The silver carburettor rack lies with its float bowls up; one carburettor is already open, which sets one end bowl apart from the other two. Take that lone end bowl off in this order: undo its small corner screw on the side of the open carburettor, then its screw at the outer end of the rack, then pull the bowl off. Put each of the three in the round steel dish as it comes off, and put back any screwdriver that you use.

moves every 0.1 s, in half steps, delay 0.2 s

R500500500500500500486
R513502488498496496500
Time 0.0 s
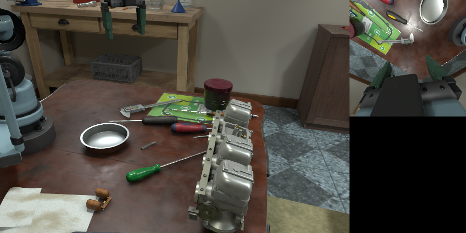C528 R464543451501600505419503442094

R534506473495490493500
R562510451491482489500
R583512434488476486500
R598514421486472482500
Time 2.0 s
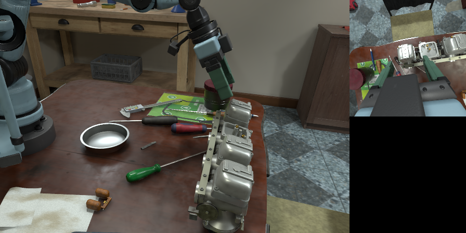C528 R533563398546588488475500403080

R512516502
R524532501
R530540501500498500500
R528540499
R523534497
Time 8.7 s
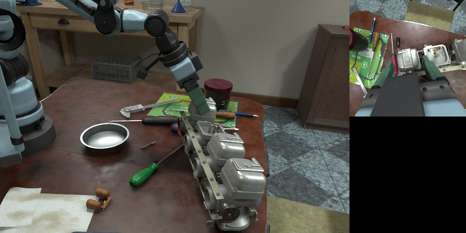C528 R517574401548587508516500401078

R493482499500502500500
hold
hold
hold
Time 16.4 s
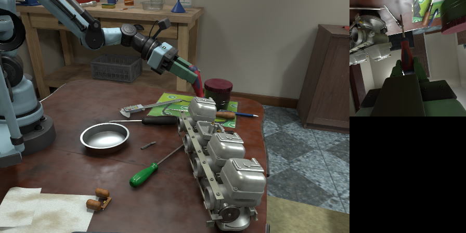C528 R516565426585547476527500596032

R484508504514500544500
R484508504514500544500
R484508504511500539500
R489506505509500533500
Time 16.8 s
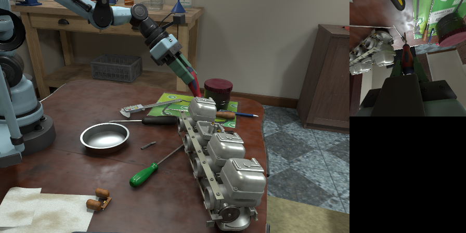C528 R513567427565574482527500596032

R493504503506500519500
hold
hold
hold
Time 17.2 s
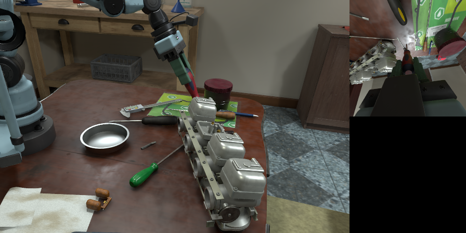C528 R510568428546588487527500596032

R517486495501500513500
R535474490505500524500
R549474487509500533500
R554480484511500537500
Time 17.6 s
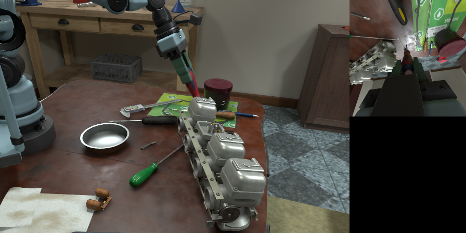C528 R512567427541590488527501596032

R558484483510502539500
R558488483511502537500
R552492485509500533500
R541498490509500527500
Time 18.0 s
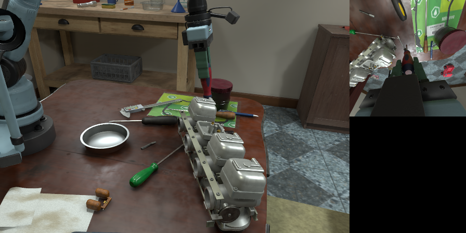C528 R523563424515599495527501596032

R524510495504500516500
R509522496
R500528500
R500532500
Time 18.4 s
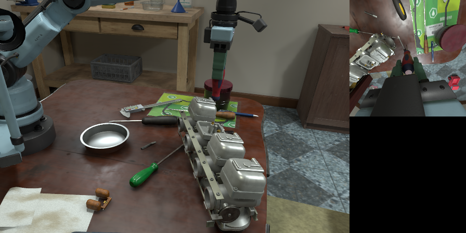C528 R530563422499600500527501596032

R500536500
R500536500
R500538500
R501540502
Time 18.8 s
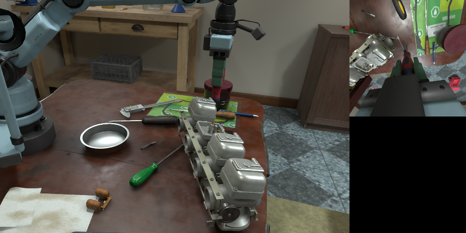C528 R530568422500600500527501596032

R500536500
R500534500
hold
R502518499
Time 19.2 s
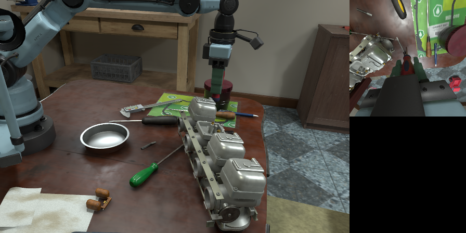C528 R530574422499600500527501596032

R502510499
hold
hold
R497508499
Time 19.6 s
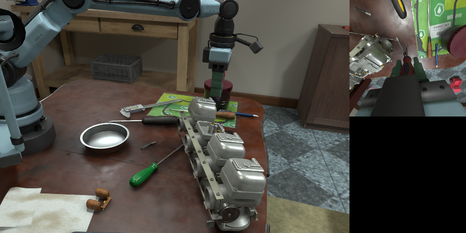C528 R530575422499600500527501596032

R495508498
R494508496
R494508496
hold
hold
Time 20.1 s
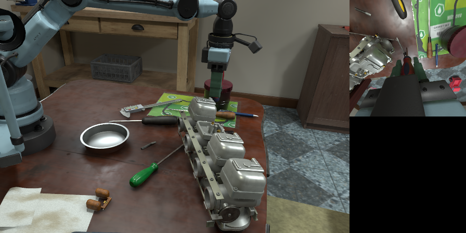C528 R530575421500600500527500596032

hold
R499482498500500500490
R499452498
R498418496
R498398494
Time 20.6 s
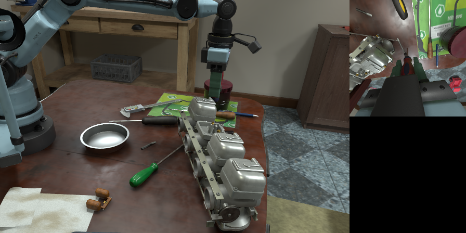C528 R529574421500600500527500596032

R494394491499500498500
R493396488
R485398480501502491500
R474398474501506487500
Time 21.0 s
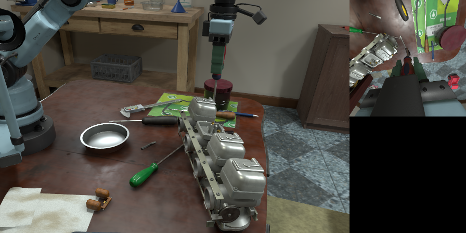C528 R529555420500600500527500596032

R467420451499524492500
R465456424495546504500
R467484408494558511500
R467494410495558513500
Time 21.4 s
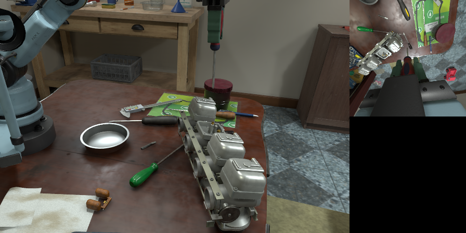C528 R524536414506600499533499594031

R475508428495548513500
R487522453495532515500
R496534480498516512500
R500540496499506509500
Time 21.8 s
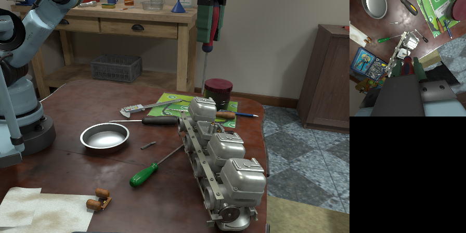C528 R518534397497600496567506574031

R501532502
hold
hold
hold
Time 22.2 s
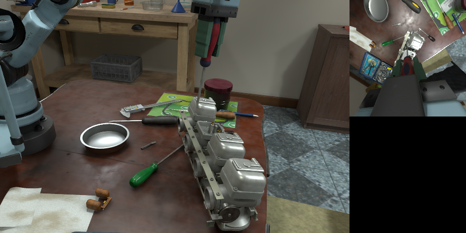C528 R517541394489599495572511569031

hold
R501500502495544498500
R502500504491588495500
R501500502487610495500
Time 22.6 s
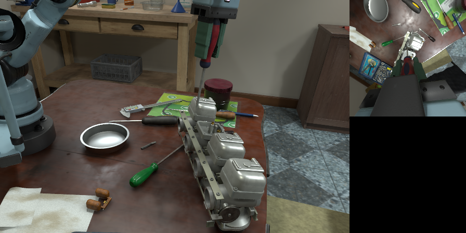C528 R517542394490599495573511567031

R502502499487612495500
R500502500487614495500
R500500500486614493500
R500500500487616495500
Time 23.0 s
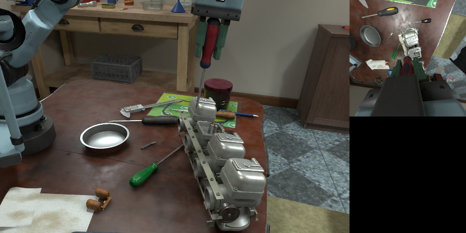C528 R518542394489599494599511496031

R501500502487616495500
R500500500487614495500
R500500500485614495500
R500500500487616495500
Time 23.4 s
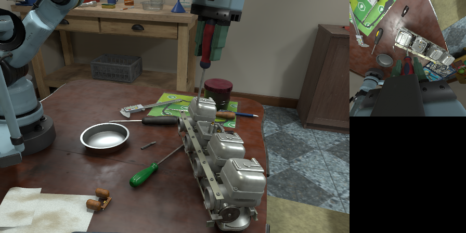C528 R518542395489599494565503424031

R498500501486616493500
R498502501486616493500
R500502500487616495500
R501500502487616495500
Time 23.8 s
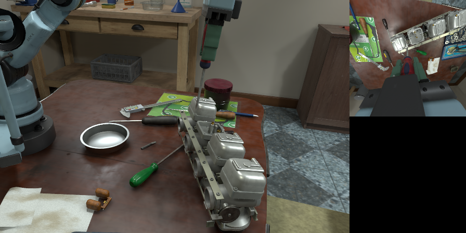C528 R518542394488599494490493401031

R500500500487614495500
R501500502487616495500
R501500502487616495500
R499500503486614493500
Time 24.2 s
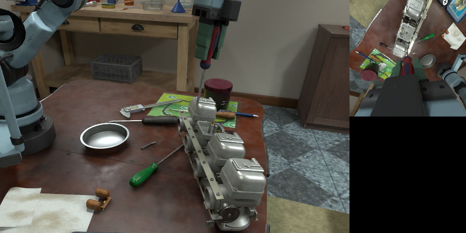C528 R518543395487599495420487441031

R498500501484614493500
R500500500487614495500
R501500502487614495500
R501502502486616493500
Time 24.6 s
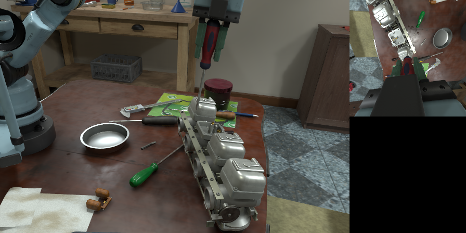C528 R518543395487599495402488519031

R501502502486616493500
R500500500487616495500
R500500500487608495500
R500500500492570497500
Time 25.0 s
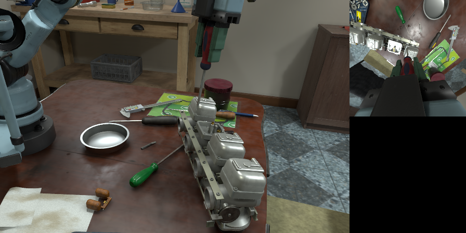C528 R518543395489599496447497585031

hold
R500498500500504500500
hold
hold
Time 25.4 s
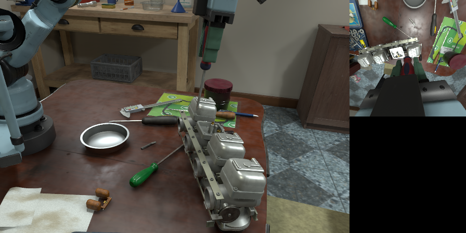C528 R518543395489599497485502599031

R500504500
R498510501
R497512499
R497514499500494500500
R497508499505454502500
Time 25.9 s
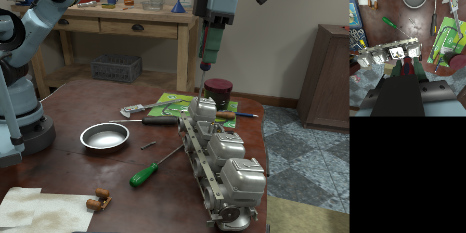C528 R518544395489599497485502599031

R500502500510408504500
R500502500514382507500
R500502500514378507500
R500502500516378507500
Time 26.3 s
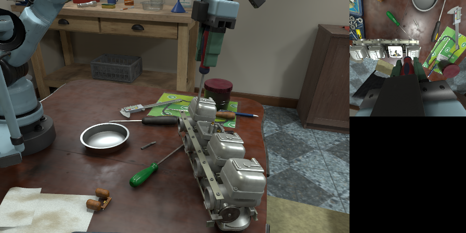C528 R517546395489599496456498590031

R499502498516376507500
R499502498516376507500
R500502500514378507500
R500502500514378507500
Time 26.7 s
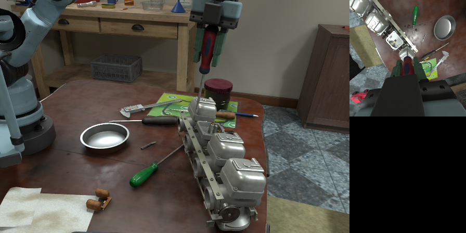C528 R517546395488599496403489523031

R500502500514376507500
R500502500514378507500
R500502500514376507500
R500502500514376507500
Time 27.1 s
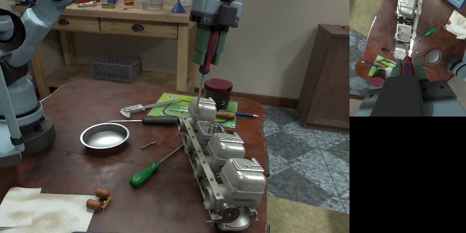C528 R517546395488599495420487441031

R500502500514378507500
R500502500514378507500
R500502500514378507500
R500502500514378507500
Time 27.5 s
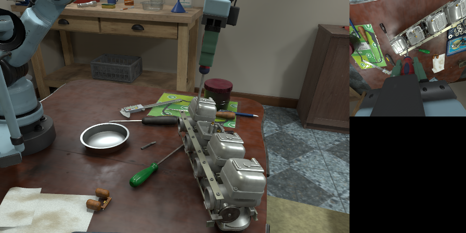C528 R517546395488599494495493400031

R500502500514378507500
R500502500514378507500
R500502500514376507500
R500502500514378507500
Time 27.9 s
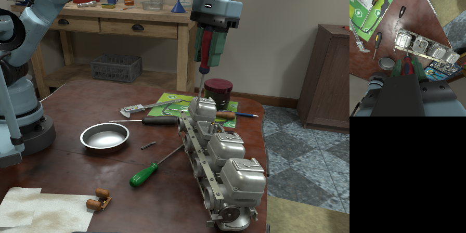C528 R518546395489599494573504432031

R500502500514378507500
R500502500514378507500
R500502500514386507500
R499502498509426505500
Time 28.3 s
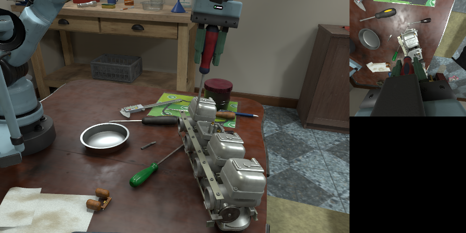C528 R518546395490599494599511513031

hold
hold
R500502500500500500500
hold
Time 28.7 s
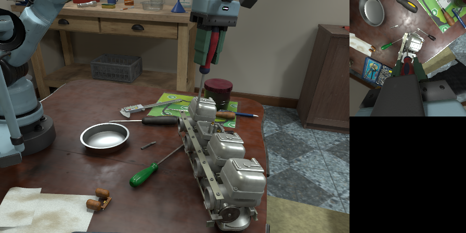C528 R518545395489599495577511563031

hold
R500496500
R502488499500508500500
R502488499495548498500
R502494499490592496500
R500500500484616493500
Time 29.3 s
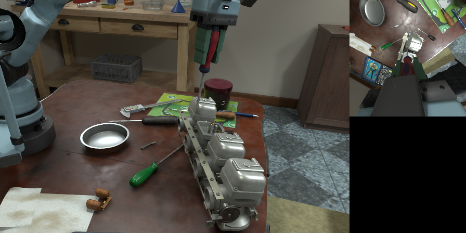C528 R518545395489599495578511562031

R500500500484622493500
R500500500486622493500
R500498500487622495500
R500498500487620495500
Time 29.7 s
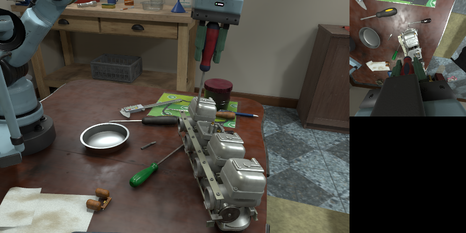C528 R518544395489599494599510493031

R500500500485620495500
R499500498484622493500
R499500498484622493500
R500500500486620493500
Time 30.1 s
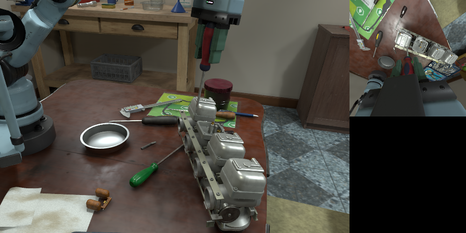C528 R518544395488599494559502420031

R500500500486622493500
R498498501486622493500
R498498501487622495500
R498500501487620495500
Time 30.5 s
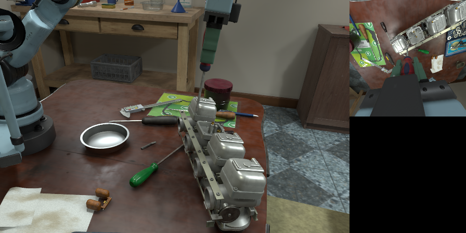C528 R518544395488599494478491403031

R500500500486620493500
R500500500484620493500
R500500500484622493500
R500498500487622495500
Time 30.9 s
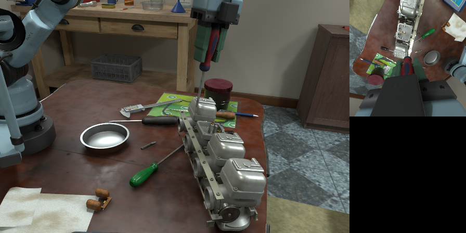C528 R517544395487599495412486455031

R501498502486622493500
R501500502486622493500
R501500502486612493500
R500500500492574497500
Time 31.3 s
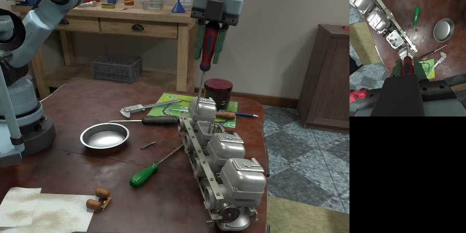C528 R518544395487599496408490539031

R500498500496530500500
hold
hold
R500500500500500500500
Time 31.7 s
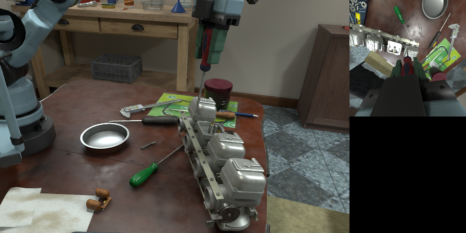C528 R518544395488599496442496581031

R498504501
R497512499
R497512499504474500500
R497506499510428504500
